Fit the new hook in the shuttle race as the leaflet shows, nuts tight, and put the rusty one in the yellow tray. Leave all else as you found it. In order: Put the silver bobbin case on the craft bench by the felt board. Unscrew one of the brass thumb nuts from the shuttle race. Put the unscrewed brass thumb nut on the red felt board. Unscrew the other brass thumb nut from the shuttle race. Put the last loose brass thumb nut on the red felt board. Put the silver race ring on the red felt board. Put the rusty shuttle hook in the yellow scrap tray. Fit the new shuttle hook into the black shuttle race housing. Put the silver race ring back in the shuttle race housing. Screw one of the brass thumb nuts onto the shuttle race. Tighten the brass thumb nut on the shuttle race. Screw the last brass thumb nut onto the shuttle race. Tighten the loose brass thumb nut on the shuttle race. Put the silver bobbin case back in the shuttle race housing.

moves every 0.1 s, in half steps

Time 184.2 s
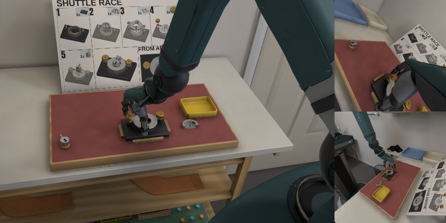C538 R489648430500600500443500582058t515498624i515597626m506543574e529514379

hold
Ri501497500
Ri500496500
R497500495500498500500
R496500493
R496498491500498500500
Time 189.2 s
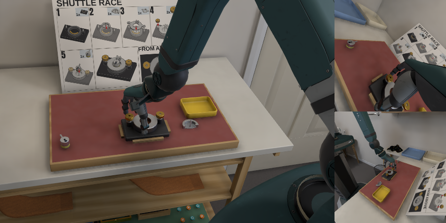C538 R489647432500600500443500582057t515498624i516595625m506543574e529515380

Ri500501500
hold
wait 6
R498500506499504504500t500512500i500488500
R495500509498508506500t500513500i500487500
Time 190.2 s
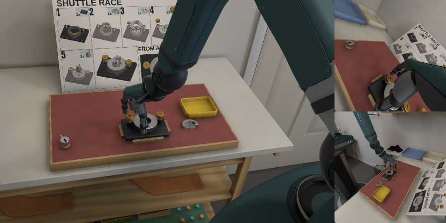C538 R488647432499600500444500583054t515500624i516594625m506543574e529515380

R495502511496510505500t500512500i500488500
R495502511496510505500t500509500i500492500
R495500511496510507500t500503500i500498500
R495500511498510508500t500511499i500488499m500500499
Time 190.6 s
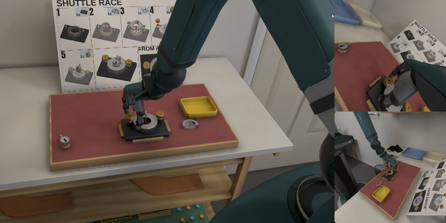C538 R487648435495600497450500587034t515513624i516581625m506543574e529516381

R495502511498510508500t500499500i500501500m500500501
R495502511496510507500
R495500511496510505500m500500501
R495500511496510505500
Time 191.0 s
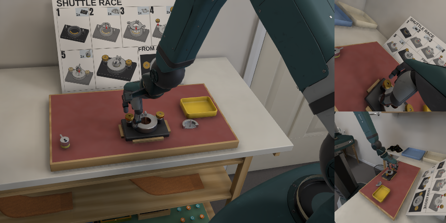C538 R485648437490599495457500590034t515513624i516581625m506543575e528517382

hold
R499500502499502502500
R500500500
hold
Rt500506500i500495500
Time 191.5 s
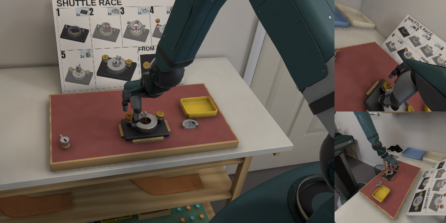C538 R485648438488599495459500591035t515512624i516581625m506543575e528518382

hold
hold
Rt500504500i500495500
Rt500503500i500495500
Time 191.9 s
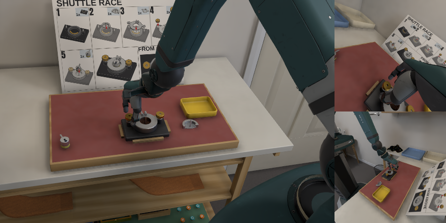C538 R485648438488599495459500591026t515518624i516575625m506543575e528518382

Rt500503500
Rt500504500i500495500
Rt500504500
Rt500504500i500495500
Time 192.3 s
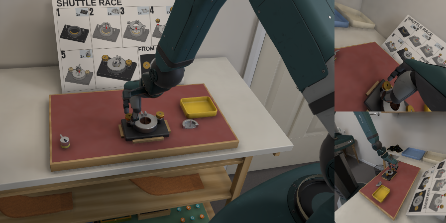C538 R485648438488599495459500591019t515522624i516570625m506543575e528518382

Rt500504500i500495500
Rt499504500i499495500
Rt499504500i499495500
Rt500504500i500495500
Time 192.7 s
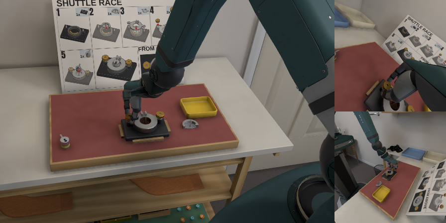C538 R485648437488599495459500591013t515526625i515564626m506543575e528518382

Rt500499500i500495500
Rt500499500i501494500
Rt500505499i500496499m500500499
Rt501510498i501492497m500500497
Rt501514497i502489496
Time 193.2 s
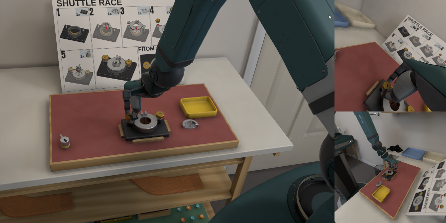C538 R485648438488599495459500591011t515527624i515561626m506543574e528518382

Rt501512497m500500497
R498500499501494496500t501512497i502489496m500500497
R498498499505486491500m500500497
R496498499508480488500m500500497
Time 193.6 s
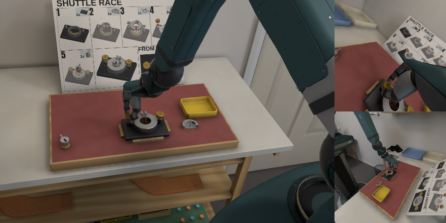C538 R485648438490599495457500590010t515528624i516561625m506544570e528518382

R496498499508478486500
R497498497508476486500i502488497m500500497
R497498497511474484500
R497500497510474486500
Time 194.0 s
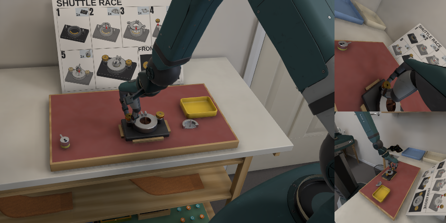C538 R485648437502600502441500580010t515528624i516562626m506544567e528517382

R497500497510476486500t500508498i501492497m500500497
R497500497510478488500t500506499i501493498
R497500497509482490500m500501498
R499498498506488495500m500501500
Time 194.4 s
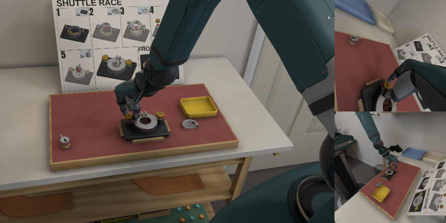C538 R485648437509599509430500571010t515528624i516562626m506544564e527517381

R499496498503494497500
hold
R500494500502496499500
R500494500502496499500t500508498i501491497
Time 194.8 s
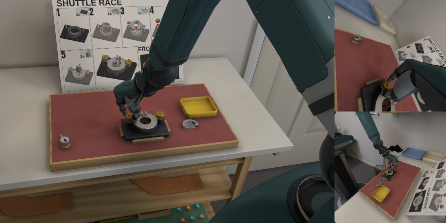C538 R484647437510599512426500568011t515528625i516562626m506545564e527517381

R500494500t500509498i501490497
Rt500511497i501489496m500500499
R501494498t500512497i501488496
Rt501513497i502487496
Rt500514496i502486495
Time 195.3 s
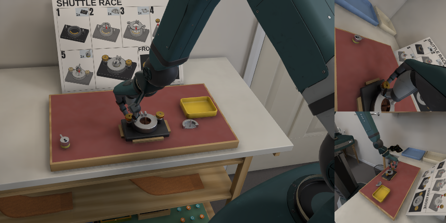C538 R484647437511599512426500567010t515528625i515561625m506545563e527517381

hold
hold
Rt501514496i502487496
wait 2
R500498500
hold
R500500500
R500502500
R500502500
hold
Rt501510497i502491497m500501499
Rt500506498i501494498
Rt500505499i500496499m500500501
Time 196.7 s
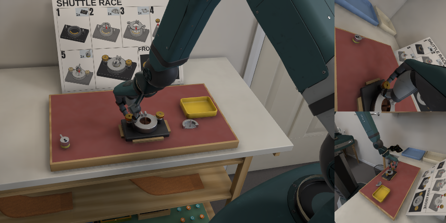C538 R484648437511599512426500567011t515527624i515562625m507545563e527517381

Rt500502500i500498500m500499501
Rt500499500i500501500
Rt500497500i500503500
Rt500496500i500505500
Rt500496500i499507500m500499504
Rt501499500i500505500
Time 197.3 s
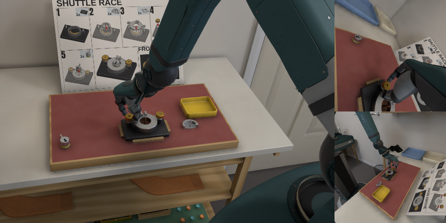C538 R484648437511599512426500567017t515523624i515567626m507544564e527517381

Rt500501500m500498505
R500500500501498498500m500500506
R498500499506492495500t500501500
R499500498509484492500i500499500
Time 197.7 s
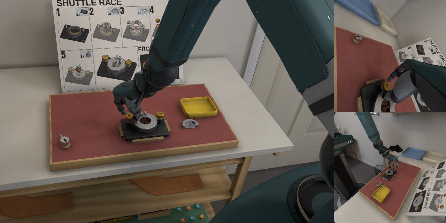C538 R484648437511599513425500566017t515524624i515570626m507543570e527517381

R499502496514480489500m500500502
R499500498515476490500m500500502
R501502498515478490500
R501502498513480491500
